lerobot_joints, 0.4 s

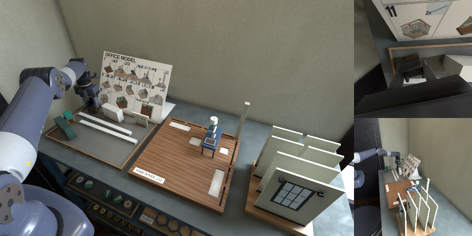R joints -31 90 11 0 80 20, 651 355 49, -1 0 -100, 18 -98 0, 46. Torso joints 537. Base. Camera 56 -373 660, 71 28 -65, 37 -93 1
{"j1.pos": -30.9, "j2.pos": 89.6, "j3.pos": 10.9, "j4.pos": 0.3, "j5.pos": 79.7, "j6.pos": 20.2, "grip.pos": 42, "t1.pos": 537.2, "forward.pos": 0.0, "left.pos": 0.0, "turn_left.pos": 0.0}

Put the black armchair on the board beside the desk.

{"j1.pos": -30.7, "j2.pos": 82.6, "j3.pos": 18.7, "j4.pos": 0.3, "j5.pos": 78.9, "j6.pos": 20.0, "grip.pos": 38, "t1.pos": 537.2, "forward.pos": 0.0, "left.pos": 0.0, "turn_left.pos": 0.0}
